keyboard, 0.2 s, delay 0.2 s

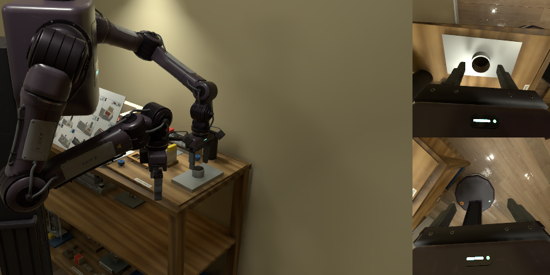R -110 589 958, 0 100 0, 21 0 -98, 110. L 13 697 1305, 0 100 0, -64 0 -77, 67. Base. Camera 776, 2 41 91, 100 -6 0

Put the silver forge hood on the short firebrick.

L> f16
